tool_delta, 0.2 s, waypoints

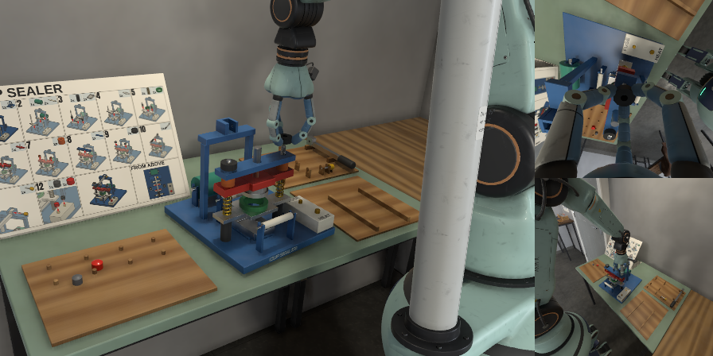R 61 356 958, 0 100 0, 44 0 -90, 25, tips 0 -20 146, 18 10 146, -17 11 146. Base. Camera 571, 3 43 90, 100 -7 0

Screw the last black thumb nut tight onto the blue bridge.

R500501500500500499486t500513494i484490491m515492493 B500500500
